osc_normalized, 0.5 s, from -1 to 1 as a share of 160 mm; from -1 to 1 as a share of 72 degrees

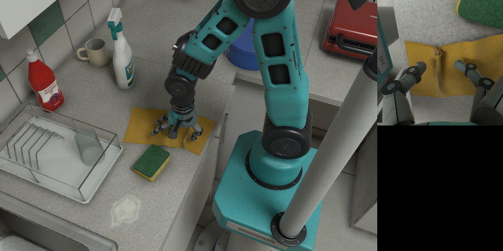R 286 37 43, -1 0 -100, 99 14 -1, 38, tips 0 -27 122, 19 86 108, 0 26 123, -19 86 108. Camera 47 579 833, 24 -58 -78, -92 -39 0

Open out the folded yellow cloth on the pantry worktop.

[0.002, 0.000, -0.166, -0.003, 0.007, 0.000, 0.14, 0.000, -0.026, 0.000, 0.000, 0.000, 0.000, 0.000, 0.021, 0.000, 0.000, 0.000, 0.000]
